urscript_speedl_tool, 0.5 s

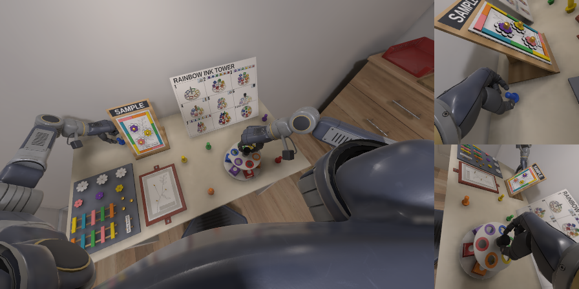R 122 519 271, -4 100 -1, -97 -3 23, 16, tips 10 25 124, 18 67 126, 6 45 62, -10 43 56, -22 42 51. L -489 609 382, 4 100 4, -72 6 -70, 15, tips 15 -26 125, 15 -68 126, 6 -43 74, -10 -40 66, -22 -39 60. Base. Head -15 60. Camera 656, 0 87 50, 100 0 0

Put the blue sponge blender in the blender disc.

speedl(in_tool([-0.001, 0.000, -0.001, 0.00, 0.00, 0.00]), a=5) # right
rq_move(191) # right
set_thumb([0.007, -0.010, 0.000]) # right
set_index([-0.004, 0.013, -0.001]) # right
set_middle([0.000, -0.001, 0.017]) # right
set_ring([0.000, -0.006, 0.015]) # right
set_little([0.001, -0.004, 0.013]) # right
speedl(in_tool([0.000, 0.001, 0.005, 0.00, 0.00, 0.00]), a=5) # left
rq_move(253) # left
set_thumb([0.001, -0.016, 0.000]) # left
set_index([0.002, 0.016, 0.000]) # left
set_middle([0.000, 0.000, 0.000]) # left
set_ring([0.000, 0.000, 0.000]) # left
set_little([0.000, 0.000, 0.000]) # left
set_base([0.000, 0.000, 0.000])
set_head([0.00, 0.00])
